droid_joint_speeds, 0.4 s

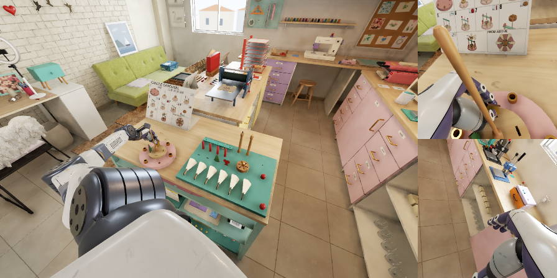R joints 102 40 -82 118 -112 102 -90, 514 -137 423, 0 0 -100, 96 -29 0, 96, tips 15 -12 123, 21 106 124, 4 106 125, -13 107 122, -28 104 102. L joints -40 54 43 63 89 -34 5, 282 795 86, 36 -19 -91, -51 -86 -2, 0, tips 15 -39 124, 24 -53 125, 6 -54 125, -10 -43 55, -22 -42 51. Torso joints 821. Head 51 42. Camera 103 65 720, 47 58 -67, 77 -63 0

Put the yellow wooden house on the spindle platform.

[0.00, 0.00, 0.00, 0.00, 0.00, 0.00, 0.00, 0.00, 0.000, 0.000, 0.000, 0.000, 0.000, 0.000, 0.000, 0.000, 0.000, 0.000, 0.000, 0.000, 0.000, 0.000, 0.000, 0.06, -0.01, -0.04, -0.04, 0.01, 0.01, -0.04, 1.00, 0.000, 0.000, 0.000, 0.000, 0.000, 0.000, 0.000, 0.000, 0.000, 0.000, 0.000, 0.000, 0.000, 0.000, 0.000, 0.000, 0.00, 0.00]
